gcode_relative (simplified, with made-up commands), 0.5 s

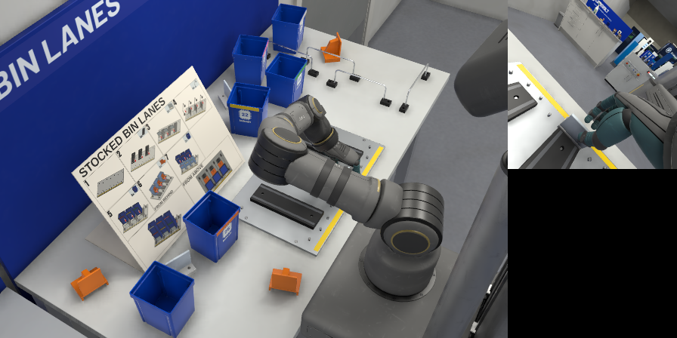R 285 -262 77, 0 -7 -100, -100 -9 0, 17, tips 13 22 105, 18 51 105, 1 51 104. Base. Camera -34 682 1159, 36 -57 -74, -86 -52 -1

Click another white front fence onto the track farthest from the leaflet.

G91 G1 X41.6 Y79.9 Z72.3 A1.1 B0.0 C29.8 S27.4
M100 (index) 0.0 0.4 -0.1
M100 (middle) 1.8 1.7 0.5
